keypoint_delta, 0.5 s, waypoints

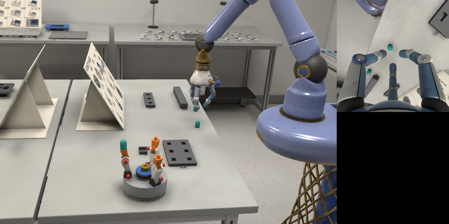R 154 594 1500, 0 100 -1, -99 0 -15, 33, tips 0 -25 147, 21 13 146, -21 12 146. Base. Camera 1526, 2 39 92, 100 -4 0

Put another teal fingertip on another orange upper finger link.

R500563515502500507495500498i500500500m500500500 B500500500
